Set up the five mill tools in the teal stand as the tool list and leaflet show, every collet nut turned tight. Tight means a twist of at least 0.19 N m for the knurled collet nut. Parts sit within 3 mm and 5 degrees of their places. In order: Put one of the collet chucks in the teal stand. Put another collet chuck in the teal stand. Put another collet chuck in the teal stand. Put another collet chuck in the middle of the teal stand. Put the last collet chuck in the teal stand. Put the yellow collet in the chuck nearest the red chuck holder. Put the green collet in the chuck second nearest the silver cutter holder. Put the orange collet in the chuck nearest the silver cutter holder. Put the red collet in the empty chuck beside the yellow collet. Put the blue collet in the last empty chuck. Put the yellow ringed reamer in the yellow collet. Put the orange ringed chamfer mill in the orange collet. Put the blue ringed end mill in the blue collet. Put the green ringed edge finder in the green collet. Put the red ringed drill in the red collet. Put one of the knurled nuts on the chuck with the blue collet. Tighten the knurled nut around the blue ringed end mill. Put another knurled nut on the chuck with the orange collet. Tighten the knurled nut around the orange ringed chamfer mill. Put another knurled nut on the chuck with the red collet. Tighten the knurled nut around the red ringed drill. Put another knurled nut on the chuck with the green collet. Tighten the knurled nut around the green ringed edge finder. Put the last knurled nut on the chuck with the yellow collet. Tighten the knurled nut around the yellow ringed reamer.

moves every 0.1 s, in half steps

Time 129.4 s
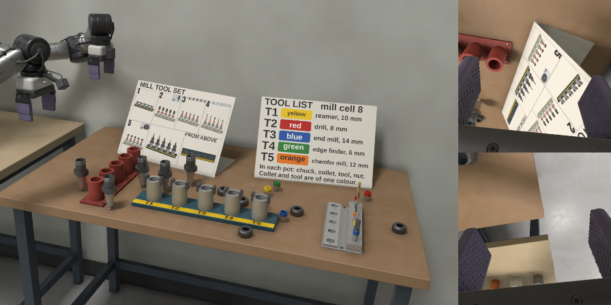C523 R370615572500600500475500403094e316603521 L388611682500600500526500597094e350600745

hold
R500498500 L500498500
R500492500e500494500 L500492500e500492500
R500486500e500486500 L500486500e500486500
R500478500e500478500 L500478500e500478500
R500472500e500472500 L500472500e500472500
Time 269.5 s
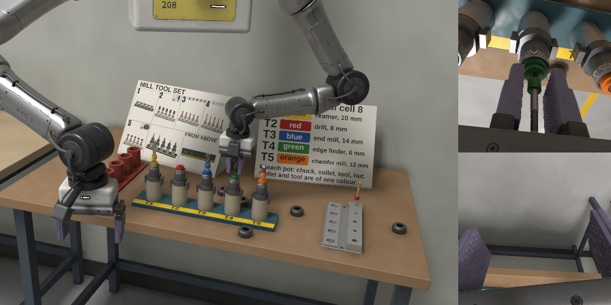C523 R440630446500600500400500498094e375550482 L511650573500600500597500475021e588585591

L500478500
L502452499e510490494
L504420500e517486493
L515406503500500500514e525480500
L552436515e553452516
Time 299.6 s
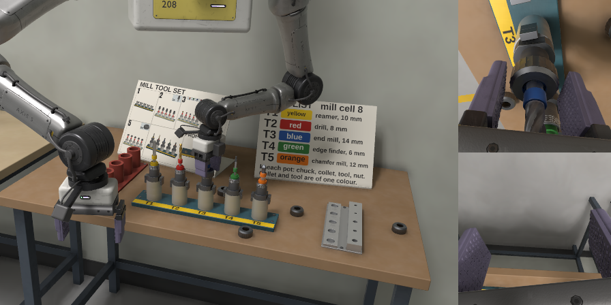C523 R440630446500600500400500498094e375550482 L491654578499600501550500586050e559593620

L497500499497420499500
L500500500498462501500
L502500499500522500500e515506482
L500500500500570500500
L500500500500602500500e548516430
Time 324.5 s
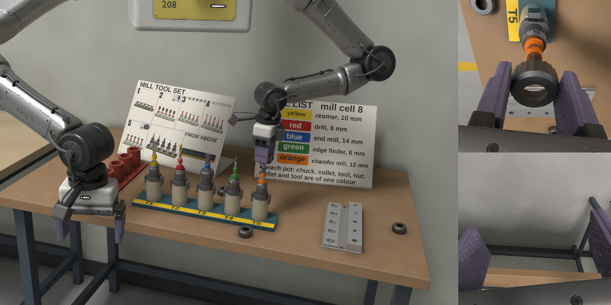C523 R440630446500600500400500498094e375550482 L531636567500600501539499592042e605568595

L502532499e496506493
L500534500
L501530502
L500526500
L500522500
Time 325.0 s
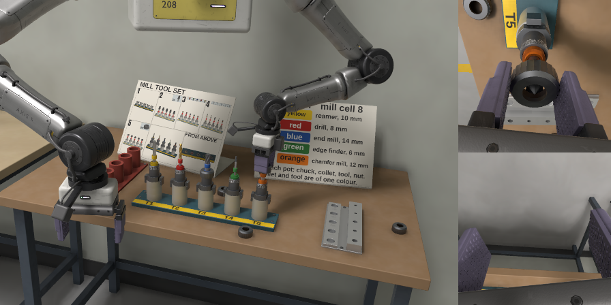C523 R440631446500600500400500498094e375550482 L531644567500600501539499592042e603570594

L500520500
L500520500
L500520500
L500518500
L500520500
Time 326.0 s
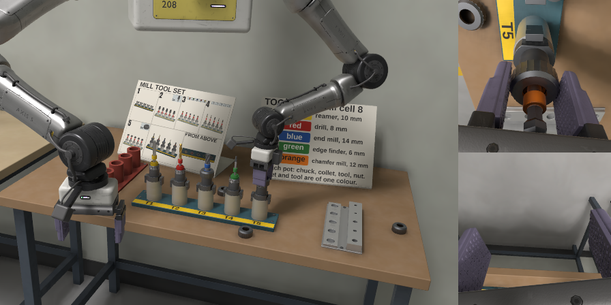C523 R440631446500600500400500498094e375550482 L531654568500600501540499592042e600574594

hold
L500500500
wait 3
L500500500500534500500
L502500499500572500500
L502502499500596500500e510492456
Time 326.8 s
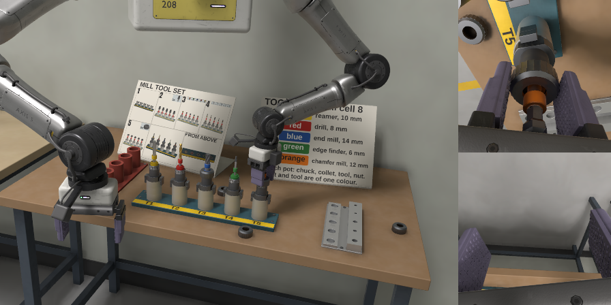C523 R440630446500600500400500498094e375550482 L531654568500600501561499579042e601573592

L502502499500604500500
L502502499500610500500e507490448
L502502499500610500500
L502502499500610500500e504490442
L502500499500610500500
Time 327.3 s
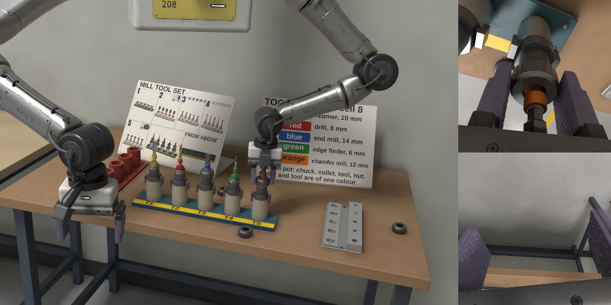C523 R440631446500600500400500498094e375550482 L531654568501600500600499494042e603571578

L502500499500610500500e501488440
L500502500500610500500
L501502497500610500500
L501500497500610500500e498494471
L501502497500610500500e500498496
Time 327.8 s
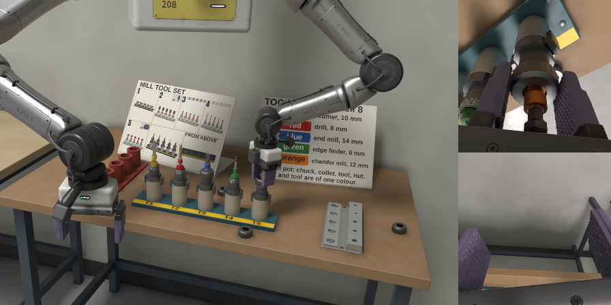C523 R440631446500600500400500498094e375550482 L531654568501600500541499409042e602568565

L502502499500610500500e502500503
L502502499500610500500e501500502
L502502499500606500515e501500497
L500502500500576500508
L500502500500534500500
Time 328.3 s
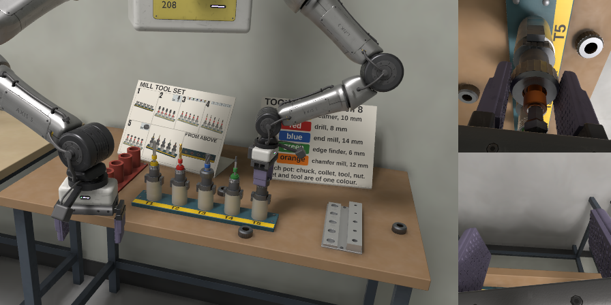C523 R440630446500600500400500498094e375550482 L531655567500600499460499409042e603568564

L500502500500476500500
L500500500500428500500
L499500503500398500500
L500500500500384500500
L500500500500380500500
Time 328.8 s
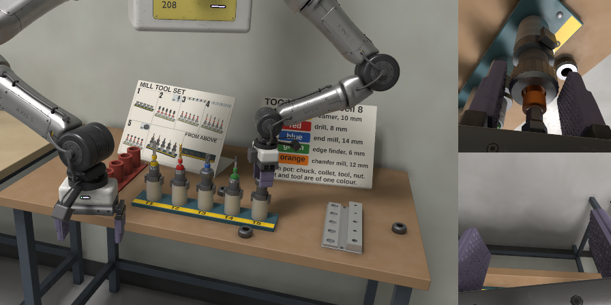C523 R440630446500600500400500498094e375550482 L531655567501600499533499406050e603570576

L501500502500378500500e497510559
L501500502500378500500
L499500498500380500500
L498500501498380501500e488510553
L498500501498380501500
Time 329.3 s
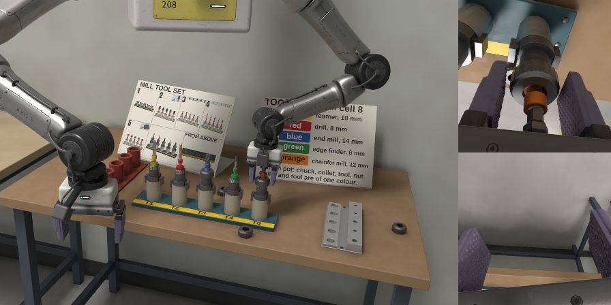C523 R440630446500600500400500498094e375550482 L531655568501600500599499487050e601573591

L500500500500380500500
L500500500500380500500
L498500501499380498500e481510547
L498500501499380498500
L499500498500380500500
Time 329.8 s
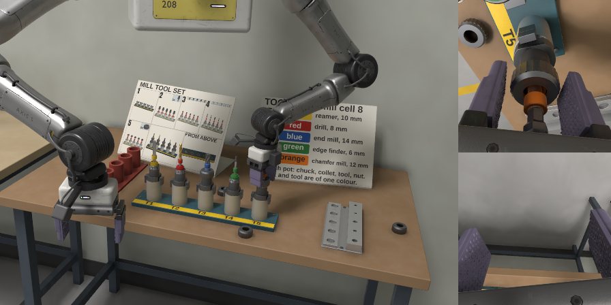C523 R440630446500600500400500498094e375550482 L531655567501600501557499582050e596576604

L500500500500384500484
L500500500500418500500e482506533
L499500498500462500500
L501500497497522499500
L500500500500572500500
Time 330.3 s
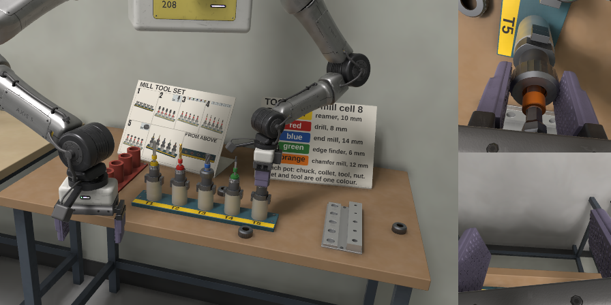C523 R440630446500600500400500498094e375550482 L531655567500600500527499596042e593577611

L500500500500602500500
L500500500500616500500e527490446
L500500500500620500500
L500500500500620500490
L500500500500622500500e518490446
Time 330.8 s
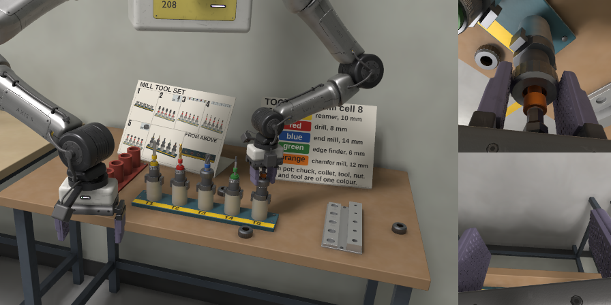C523 R440631446500600500400500498094e375550482 L531655567501600500597499525041e599575599

L500500500500622500500
L502500499502620499500
L502500499502620499500e513490445
L500500500500622500500
L500500500500622500500
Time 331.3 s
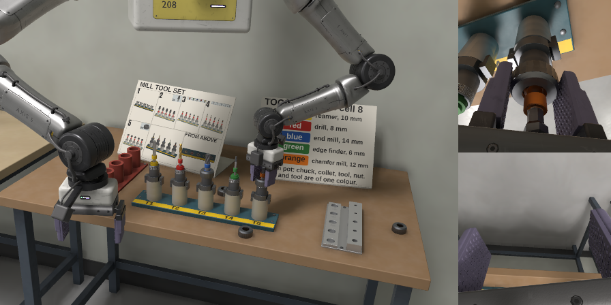C523 R440631446500600500400500498094e375550482 L531655567500600499566499425041e602572584

L500500500500620500500e504488438
L500500500500620500500
L500500500500620500500
L500500500500614500514e497486433
L500500500500582500509
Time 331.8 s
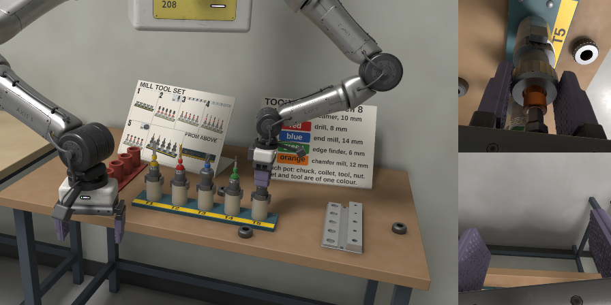C523 R440630446500600500400500498094e375550482 L531655567500600499467499405042e603569568

L500500500500546500500
L501500502500518500500
hold
hold
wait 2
L500500500500460500500
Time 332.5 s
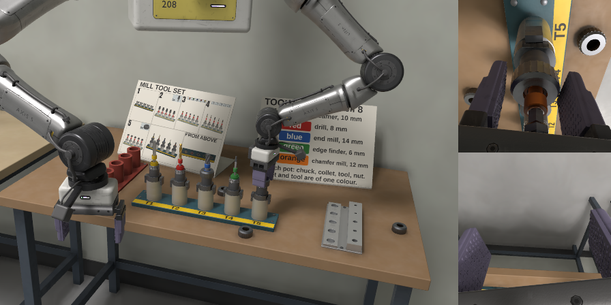C523 R440630446500600500400500498094e375550482 L532655567500600499456499410050e602568564

L500500500500420500500
L499500503500394500500e504514560
L500500500500386500500
L499500498500380500500
L501500502500380500500
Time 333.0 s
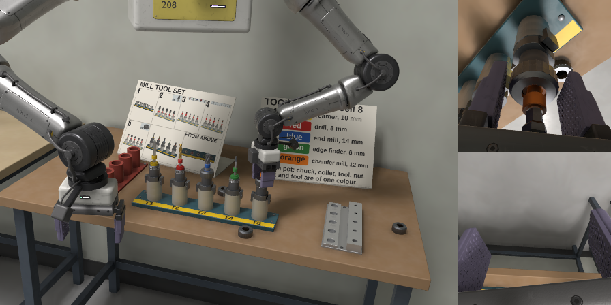C523 R440630446500600500400500498094e375550482 L531655567500600500544500410050e603571579

L501500502500380500500e492510555
L500500500500380500500
L499500498499378498500
L498502501499378498500e485512552
L498500501500380500500
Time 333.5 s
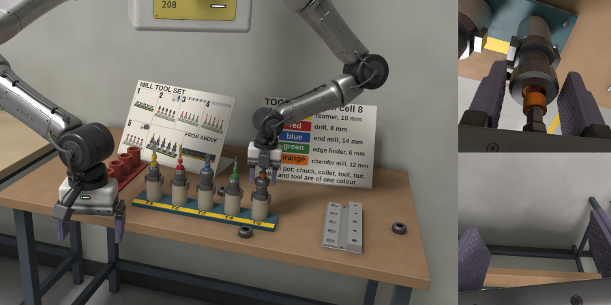C523 R440631446500600500400500498094e375550482 L531655568501600500600499498050e600574594

L499500498500380500500
L500500500500380500500e481510552
L498500501498380501500
L499500498497380499500e477508549
L500500500500386500484
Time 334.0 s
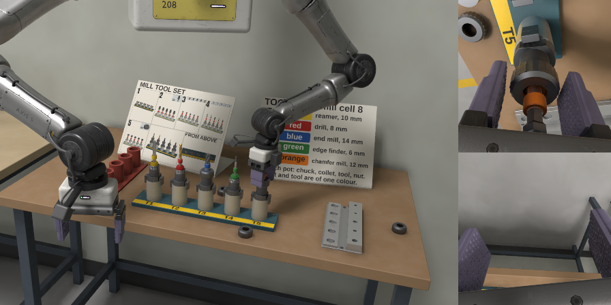C523 R440630446500600500400500498094e375550482 L531655567500600501548499588050e595577607

L502500499500418500500
L501500502500462500500
L500500500499522498500
L500500500500572500500
L500500500500604500500e527492450
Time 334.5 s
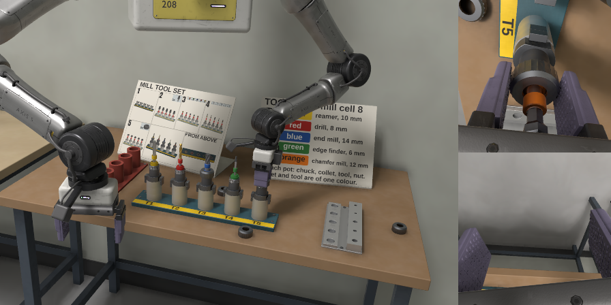C523 R440631446500600500400500498094e375550482 L531655567500600501535499594042e594577609

L500500500500616500500
L500500500500620500500
L500500500500620500500e522490446
L500500500500620500500
L500500500500622500500
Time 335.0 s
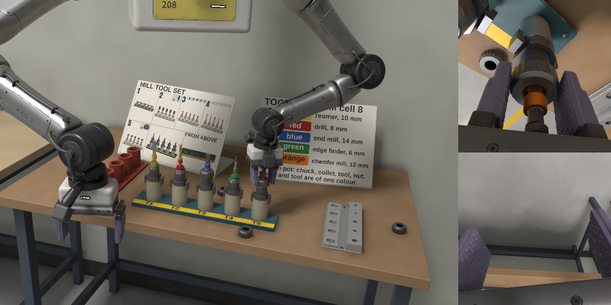C523 R440631446500600500400500498094e375550482 L531655567501600500597499525042e600574595

L500500500500622500500e514488447
L500500500500620500500
L500500500500620500500
L500500500500620500500e509488442
L500500500500622500500
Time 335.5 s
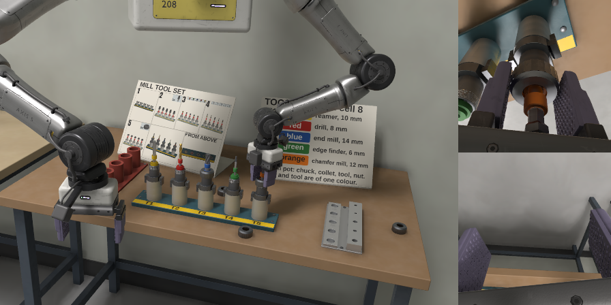C523 R440631446500600500400500498094e375550482 L531655567501600499558499418042e602572581

L502500499500622500500
L502500499500620500500e501486433
L502500499500614500514
L502500499500582500508
L502500499500538500500
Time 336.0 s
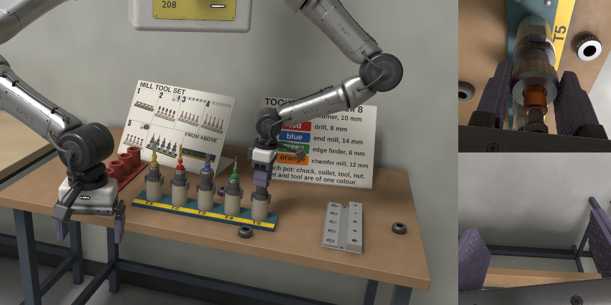C523 R440630446500600500400500498094e375550482 L531655567499600499463499407044e603568566

L502500499500478500500
L498500501500430500500
L499500503502398499500e502514556
L498500501500384500500
L500500500500378500500
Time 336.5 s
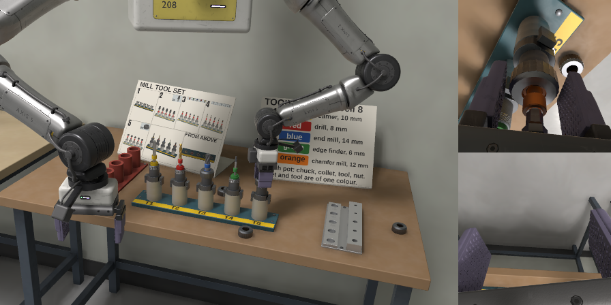C523 R440631446500600500400500498094e375550482 L531655567500600500512500401050e603571576

L501500502500380500500e494510558
L500500500499380498500
L499500498499380498500
L499500503500378500500e488512553
L500500500500378500500
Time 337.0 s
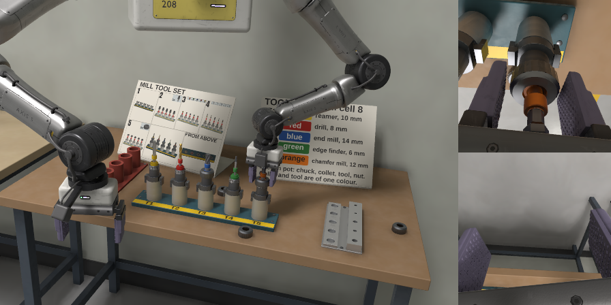C523 R440631446500600500400500498094e375550482 L531655568501600500597499476050e601573591

L499500498498380501500
L498500501498380501500e483508551
L499500503500380500500
L499500498500380500500
L499500498500380500500e474510551
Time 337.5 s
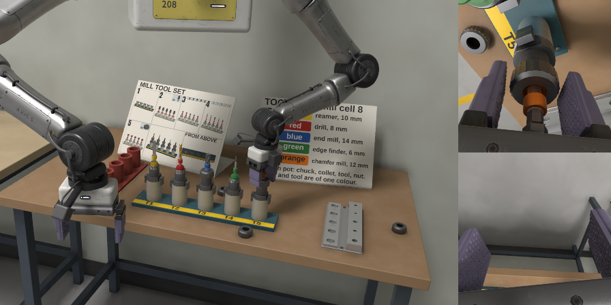C523 R440630446500600500400500498094e375550482 L531655567500600501574499568050e596576605

L500500500499386498484
L502500499499418498500
L498502501500462500500
L502500499500522500500e510498485
L502500499500570500500
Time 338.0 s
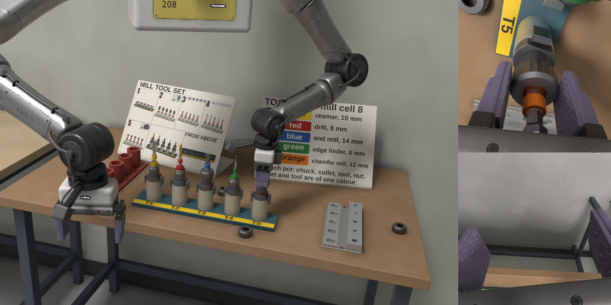C523 R440631446500600500400500498094e375550482 L531655567500600501520499598042e592577611

L502500499500602500500
L502500499500618500500e527490446
L502500499500622500490
L502500499500622500500
L502500499500622500500e520490445
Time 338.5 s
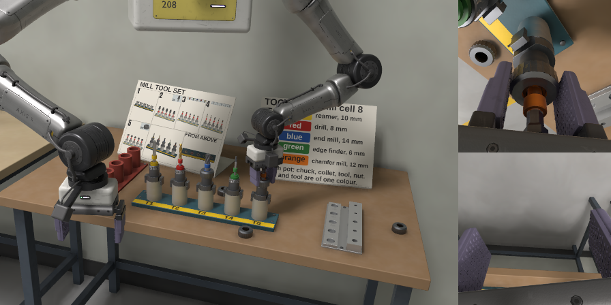C523 R440630446500600500400500498094e375550482 L531655568501600501589499546042e598575599

L502500499500624500500
L502500499500624500500
L501500497500622500500e512488443
L499500498500620500500
L499500498500622500500
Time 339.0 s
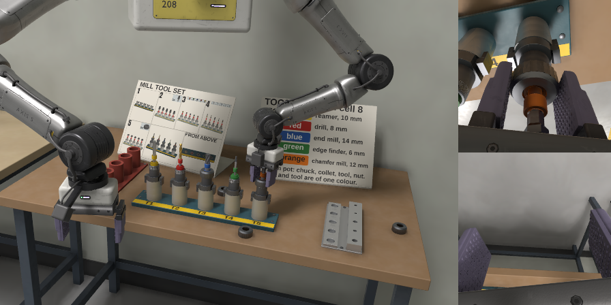C523 R440630446500600500400500498094e375550482 L531655568501600500574499433041e602572585

L499500498500622500500e506488437
L499500498500622500500
L499500498500620500500
L499500498500614500514e497486433
L500500500500582500508
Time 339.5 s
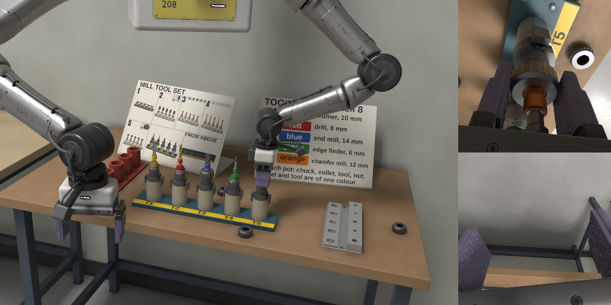C523 R440631446500600500400500498094e375550482 L532655567500600499475499403041e603569568

L500500500500546500500
hold
L500500500500504500500
hold
hold
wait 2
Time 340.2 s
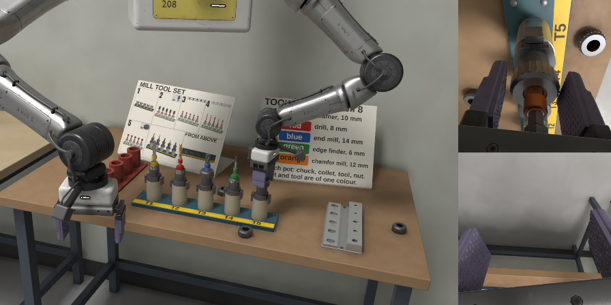C523 R440630446500600500400500498094e375550482 L532655567500600499456499410049e602568565

L500500500500462500500
L500500500500420500500
L501500502500394500500e504512560
L500500500500384500500
L500500500500380500500
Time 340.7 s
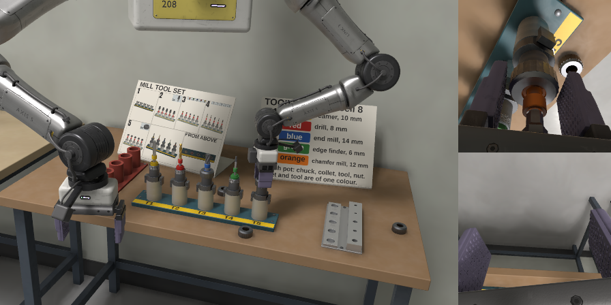C523 R440630446500600500400500498094e375550482 L531655567500600499523499403049e603570576

L499500503500380500500e497512559
L501500502500380500500
L499500498500380500500
L498500501500378500500e488510553
L498500501499380498500
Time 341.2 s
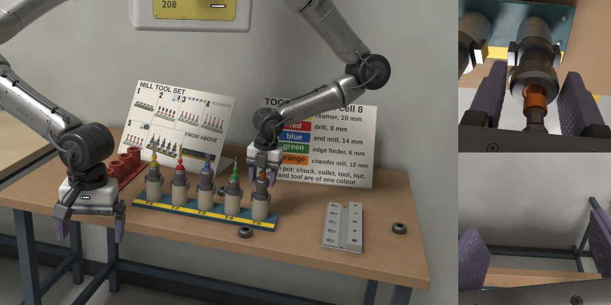C523 R440630446500600500400500498094e375550482 L531655568501600501597499476049e601574591

L500500500497380499500
L500502500498380501500e483510551
L500500500500380500500
L499500498500380500500
L498500501500380500500e476510550
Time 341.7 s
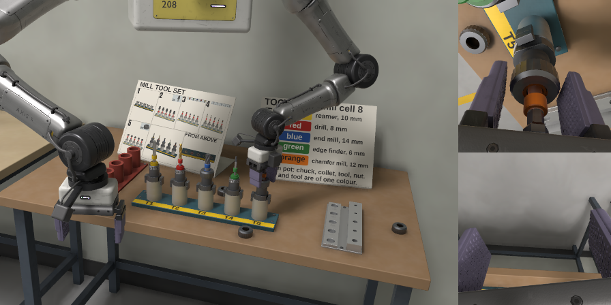C523 R440630446500600500400500498094e375550482 L531655567500600501566499575049e596576605

L500500500500386500485
L501500497499418498500
L498500501499460498500
L500500500500522500500
L500500500498572501500e523492464
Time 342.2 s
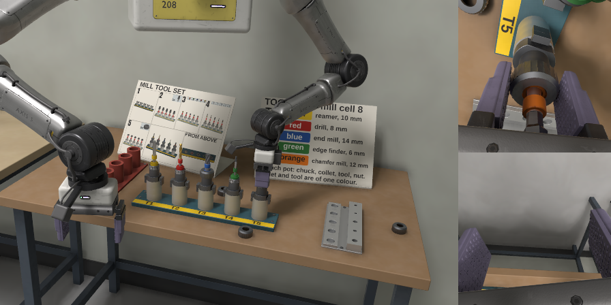C523 R440630446500600500400500498094e375550482 L531655567500600501520499598042e592578612

L500500500498602501500
L502500499500616500500
L502500499500620500490e524490445
L502500499500622500500
L502500499500622500500
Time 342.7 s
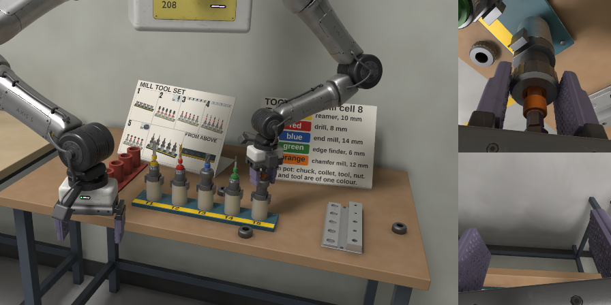C523 R440631446500600500400500498094e375550482 L531655568501600500594499535042e599575598

L500500500500620500500e516488447
L500500500500620500500
L500500500500622500500
L500500500500620500500e512490443
L499500498500620500500
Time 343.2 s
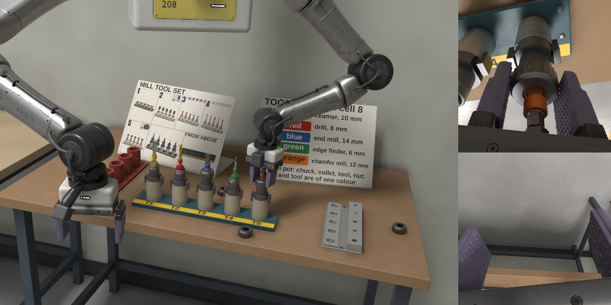C523 R440631446500600500400500498094e375550482 L531655568501600499574499433042e602572584

L499500498500622500500
L499500498500622500500
L499500498500620500500e500486431
L499500498500614500514
L500500500500582500508
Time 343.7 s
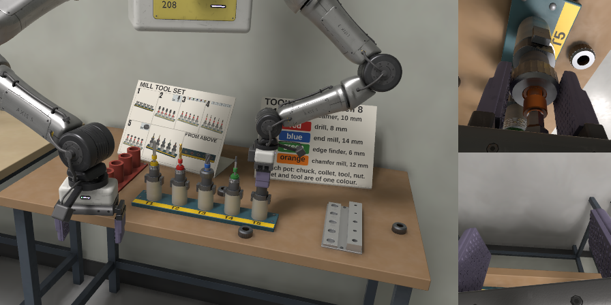C523 R440630446500600500400500498094e375550482 L531656567500600499476499403042e603569568

L500500500500540500500
L500500500500480500500
L500500500500428500500
L499500503502396499500e503512558
L501500502500384500500
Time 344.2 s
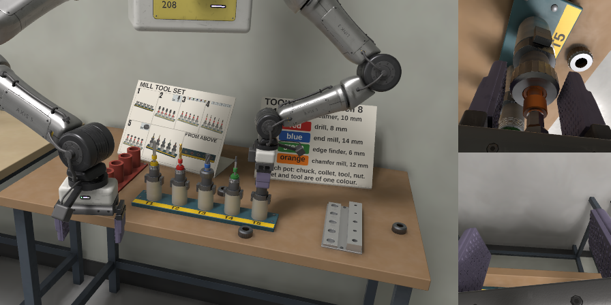C523 R440630446500600500400500498094e375550482 L531656567500600499491499400050e603570573

L499500498500380500500
L501500502500380500500e496512558
L500500500499378498500
L500500500499380498500
L499500503500380500500e488510553
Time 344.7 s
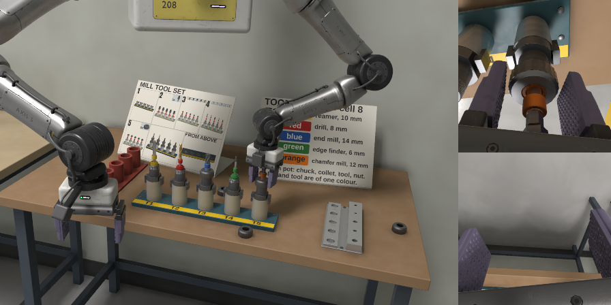C523 R440630446500600500400500498094e375550482 L531655567501600500590499455050e601573589

L500500500498380501500
L499500498498380501500
L498500501500378500500e483510551
L498500501500380500500
L499500498500380500500
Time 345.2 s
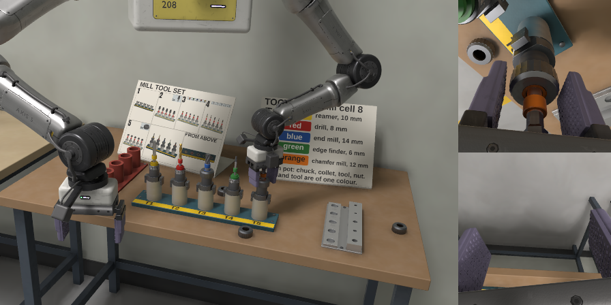C523 R440630446500600500400500498094e375550482 L531655567500600501581499559050e597576602

L500500500500380500500e474510551
L500500500499386498484
L500500500499418498500
L498500501500462500500
L502500499500520500500
